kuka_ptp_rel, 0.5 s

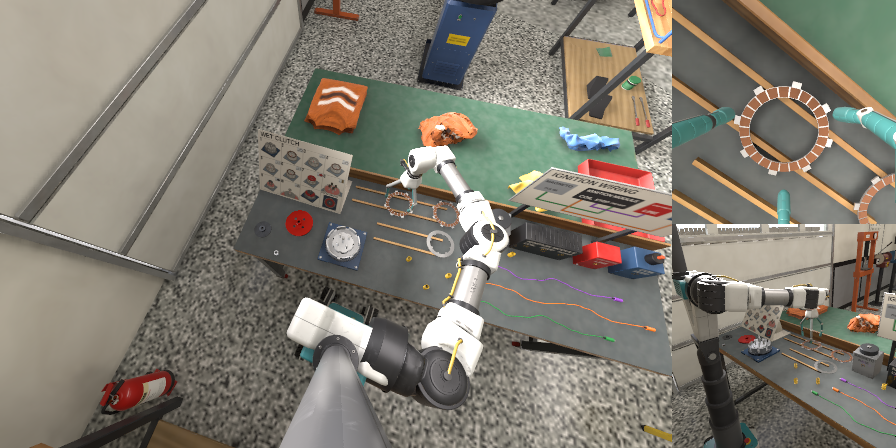R joints 80 14 -94 50 -94 79 -69, 657 -31 68, 0 0 -100, 27 -96 0, 122, tips 0 -68 200, 58 34 200, -58 33 200. Torso joints 476. Base. Camera 32 18 1116, 34 16 -93, 41 -91 0

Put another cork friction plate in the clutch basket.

PTP_REL {A1 -0.52, A2 0.05, A3 -0.14, A4 -0.18, A5 -0.16, A6 -0.55, A7 -0.16}
GRIP(119.2)
SET_thumb({thumb_x 0.0, thumb_y 2.5, thumb_z -0.2})
SET_index({index_x -3.6, index_y -2.2, index_z 0.5})
SET_middle({middle_x 3.8, middle_y -2.1, middle_z 0.0})
